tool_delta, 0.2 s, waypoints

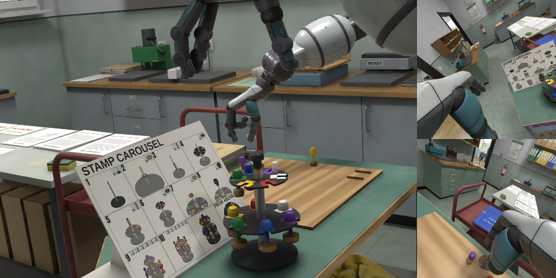R 65 460 1790, -7 98 -16, -93 0 37, 17, tips 21 32 153, 23 84 155, 9 54 92. L 33 100 816, 0 100 0, 93 0 -37, 119, tips 21 14 152, 30 -130 154, 6 -130 154. Base. Camera 590, -2 25 97, 100 10 0

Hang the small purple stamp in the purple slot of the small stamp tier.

R509499538500500500499t500500500i500500500m500500500 L500499501 B500500500
